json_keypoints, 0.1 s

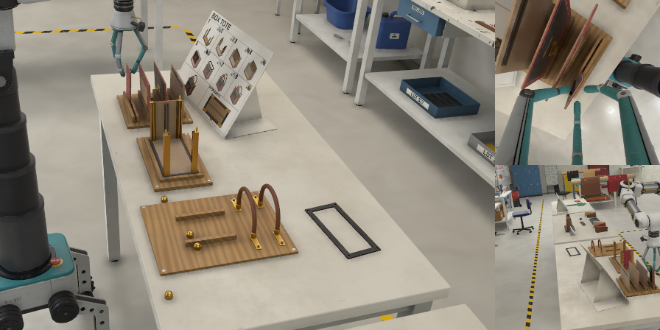R 397 125 116, 0 0 -100, -99 12 0, 32, tips 0 -23 200, 19 11 199, -20 11 200. Base. Camera -89 -1647 909, 41 75 -53, 90 -43 8
{"arm": {"points": [396.5, 124.8, 236.2, 422.4, 122.2, 116.2, 370.9, 128.4, 116.2], "thumb": [0.0, -22.7, 199.5], "index": [19.1, 11.2, 199.4], "middle": [-19.5, 10.6, 199.7]}, "base": [0.0, 0.0, 0.000]}

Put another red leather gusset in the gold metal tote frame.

{"arm": {"points": [396.9, 125.0, 236.0, 422.3, 122.4, 116.1, 371.9, 128.5, 116.0], "thumb": [0.0, -20.1, 199.5], "index": [17.2, 10.2, 199.4], "middle": [-17.1, 9.7, 199.7]}}
